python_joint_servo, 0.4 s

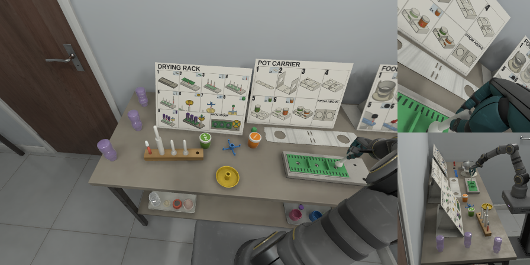R joints 56 26 5 99 39 28 -62, 426 -349 119, 2 2 -100, 94 -35 1, 0, tips 13 31 104, 13 49 105, 6 38 53. Torso joints 532. Base. Head 5 50. Camera 16 165 680, 64 6 -77, 9 -100 0
arm.servo_j([0.974, 0.448, 0.087, 1.731, 0.687, 0.494, -1.078])
arm.gripper.move(0.000)
arm.move_thumb(0.013, 0.031, 0.104)
arm.move_index(0.013, 0.049, 0.105)
arm.move_middle(0.006, 0.038, 0.053)
torso.move(0.532)
base.move(0.000, 0.000, 0.000)
head.move(0.087, 0.873)

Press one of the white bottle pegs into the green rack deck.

arm.servo_j([0.982, 0.461, 0.097, 1.737, 0.700, 0.478, -1.098])
arm.move_thumb(0.017, 0.060, 0.088)
arm.move_index(0.019, 0.021, 0.089)
arm.move_middle(0.005, 0.038, 0.053)
base.move(0.000, 0.000, 0.001)
head.move(0.087, 0.874)
